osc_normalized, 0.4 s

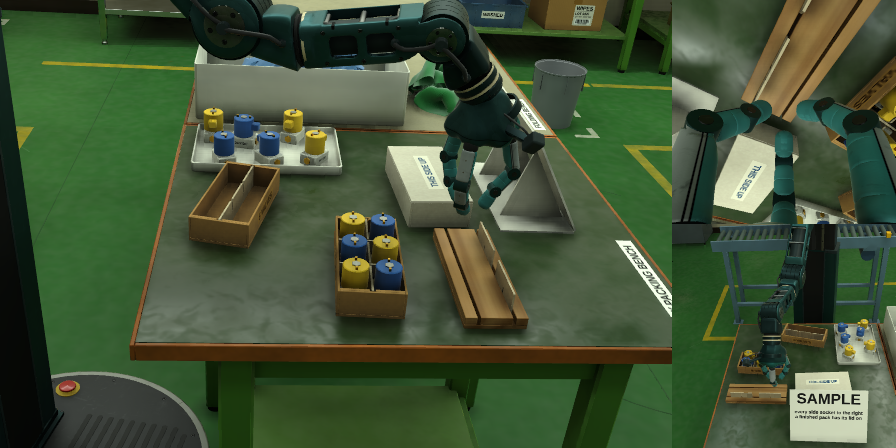R 648 12 88, -1 0 -100, -98 -21 1, 28, tips 0 -22 153, 19 11 152, -19 11 153. Base. Camera 570 -986 586, -9 87 -49, 99 14 7

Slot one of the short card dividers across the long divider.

[0.132, 0.009, -0.198, -0.009, -0.003, -0.003, 0.63, 0.000, 0.000, 0.000, 0.000, 0.000, 0.000, 0.000, 0.000, 0.000, 0.000, 0.000, 0.000]
